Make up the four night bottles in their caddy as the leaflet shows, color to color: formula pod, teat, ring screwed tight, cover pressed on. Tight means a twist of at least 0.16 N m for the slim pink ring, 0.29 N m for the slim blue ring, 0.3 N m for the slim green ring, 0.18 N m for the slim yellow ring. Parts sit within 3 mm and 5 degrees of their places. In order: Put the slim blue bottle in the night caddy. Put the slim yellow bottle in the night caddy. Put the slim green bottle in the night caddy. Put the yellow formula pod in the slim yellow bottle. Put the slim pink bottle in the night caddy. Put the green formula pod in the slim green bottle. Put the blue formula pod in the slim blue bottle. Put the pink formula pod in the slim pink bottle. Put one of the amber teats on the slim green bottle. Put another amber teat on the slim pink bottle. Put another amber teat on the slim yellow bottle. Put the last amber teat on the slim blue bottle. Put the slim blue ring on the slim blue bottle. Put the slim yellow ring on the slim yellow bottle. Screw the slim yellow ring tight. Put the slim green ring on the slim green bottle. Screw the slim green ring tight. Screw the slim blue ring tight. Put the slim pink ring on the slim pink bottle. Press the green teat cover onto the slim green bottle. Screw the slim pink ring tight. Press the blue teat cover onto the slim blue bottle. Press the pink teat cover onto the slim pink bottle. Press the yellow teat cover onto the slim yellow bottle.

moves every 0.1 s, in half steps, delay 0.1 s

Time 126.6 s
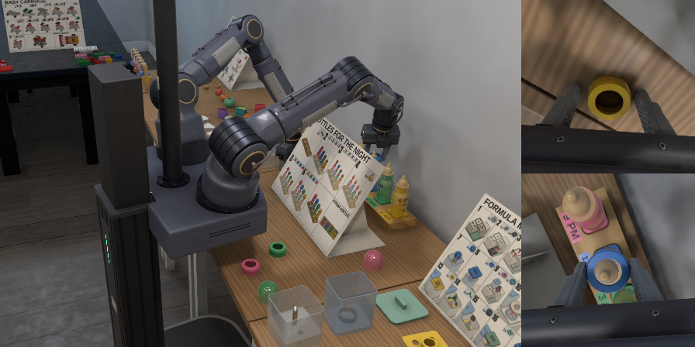C528 R597703665497595530600501505048e558612590 L531737698500600500438500422065e490612700

hold
hold
L498496498
L498490498502500500492
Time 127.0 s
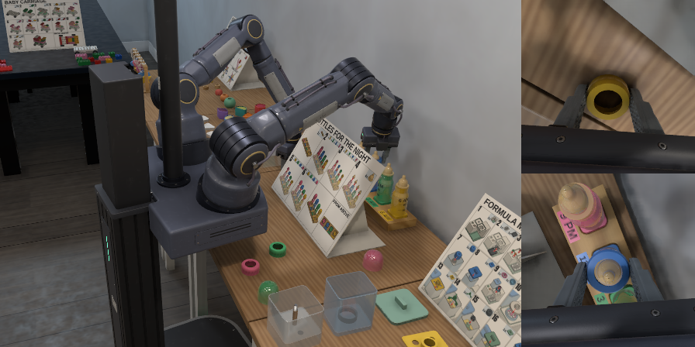C528 R597706665498595530600500505048e558613590 L531737698500600500438500422048e490611700

L498480498
L500458498
L502442496
L501442494
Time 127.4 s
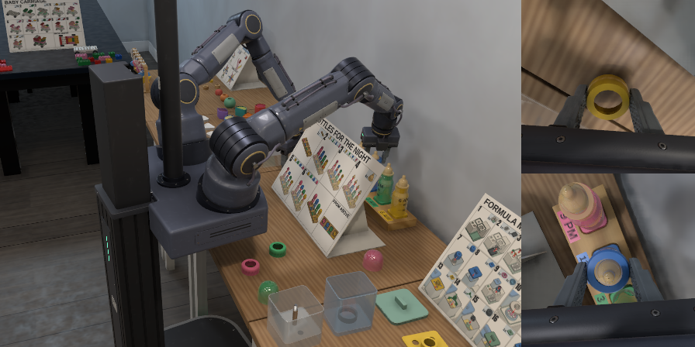C528 R597706665498595530600500505048e558613590 L531731699500600501437501422048e488608699

R500498496 L500454496
L498472498
hold
hold
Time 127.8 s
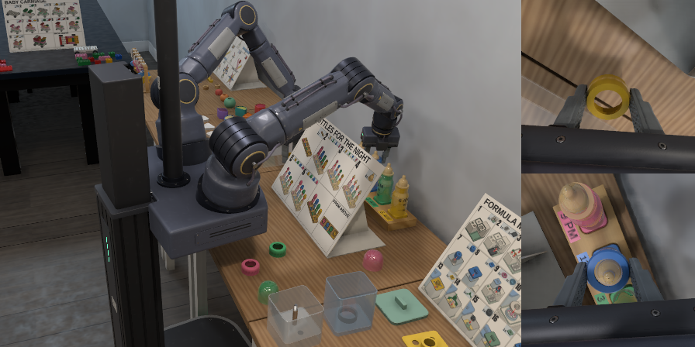C528 R597706665498595530600501505048e558613590 L531723698500600501437501422048e485601698

hold
L500498498
R500498496500500500514 L500496500
L506482503
L515466508
R498498498498500498500 L528446515
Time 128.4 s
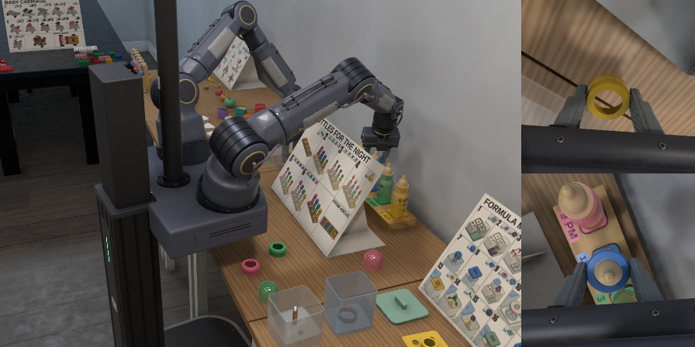C528 R597706665498595530600501505048e559613590 L532722698500600500437500422048e484600698

L539430522
L545424525e488492501
L547420527
L547418527
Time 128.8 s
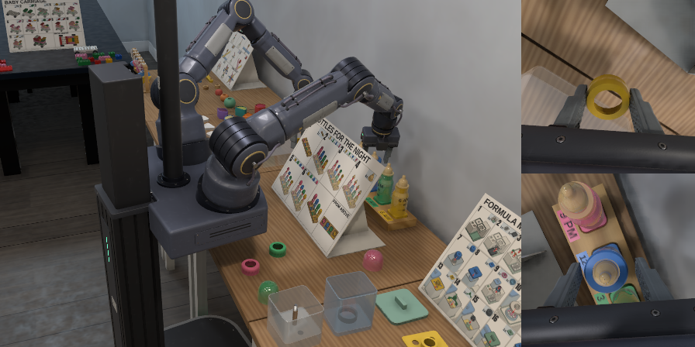C528 R597706665498596529600500505062e558613590 L539709703500600500437500422048e481597697

R500496498 L543418521
R500490498 L539422522
R498482498 L532432521
R496470498 L526450517
